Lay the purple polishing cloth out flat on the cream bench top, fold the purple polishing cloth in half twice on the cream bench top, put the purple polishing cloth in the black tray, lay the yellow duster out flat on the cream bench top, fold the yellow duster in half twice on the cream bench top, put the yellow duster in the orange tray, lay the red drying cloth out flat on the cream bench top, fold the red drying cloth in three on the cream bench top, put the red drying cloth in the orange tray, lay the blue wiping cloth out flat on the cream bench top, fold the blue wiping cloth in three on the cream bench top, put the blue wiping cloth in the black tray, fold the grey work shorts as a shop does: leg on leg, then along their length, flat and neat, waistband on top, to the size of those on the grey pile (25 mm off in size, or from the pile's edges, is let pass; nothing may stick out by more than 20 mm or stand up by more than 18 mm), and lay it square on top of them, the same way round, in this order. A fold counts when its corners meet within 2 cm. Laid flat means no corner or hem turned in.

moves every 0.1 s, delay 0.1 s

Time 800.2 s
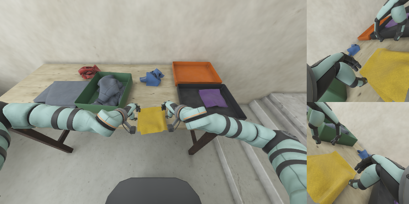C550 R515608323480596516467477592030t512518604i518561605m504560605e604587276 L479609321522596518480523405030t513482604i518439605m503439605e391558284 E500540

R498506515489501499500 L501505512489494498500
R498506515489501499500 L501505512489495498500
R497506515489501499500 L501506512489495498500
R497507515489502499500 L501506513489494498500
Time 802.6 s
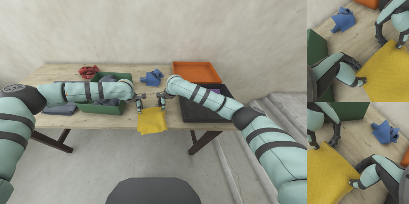C550 R511623341490591460476537590028t512519604i518559605m504559605e582577294 L481623337524590465501463407028t512481604i518440605m503440605e407555296 E500540

hold
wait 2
Rt500505500i500496500m500495500 L500501499t500495500i500506500m500505500
R500501498t500510500i500490500m500490500 L500502499t500490500i500510500m500511500
Rt500502500i500499500m499500500 Lt500496500i500502500m500501500
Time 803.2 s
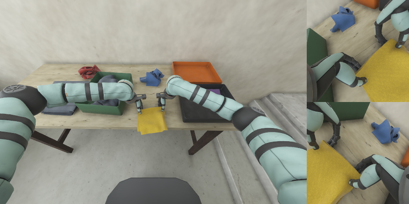C550 R511624341490591460476537590026t513520604i518559605m504558605e582578294 L481623337524590465501463407026t513480604i518442605m503441605e407555295 E500540

R500501498t501507498i500497499m500499499 L500502498i500502500m500501500
R500501498500501499500t501508498i500496499m500498499 L500502498t500496500i500504500m500504500
R500502498 L500502498t500497499i500503499m500502500
R500501498500500500500 Lt501493498i500505498m500503499
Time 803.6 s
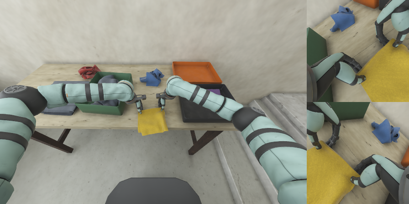C550 R511624340490591460477537590012t513529603i518553604m504554604e582578294 L481624336524590465501463407015t512475605i518447606m503447605e407556295 E500540

Lt501492498i500506498m500503499
Ri500498499m500499500 Lt500495499i500504500m500502500
Li500502500
Rt500502500 Lm500501500
